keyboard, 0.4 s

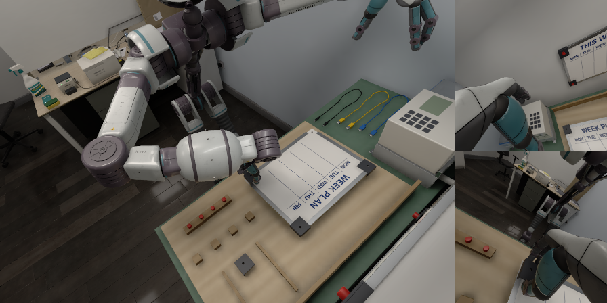R -48 791 537, 7 99 -11, -52 13 85, 45, tips 21 24 153, 30 89 155, 6 90 155. L 357 372 641, 0 100 0, -78 0 62, 119, tips 22 14 152, 30 -130 154, 6 -130 154. Base. Camera 891, -13 76 64, 98 18 0

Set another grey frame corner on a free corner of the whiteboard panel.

R> a13 f22 w12 q3 x15 thumb 1 1 0 index -1 1 0
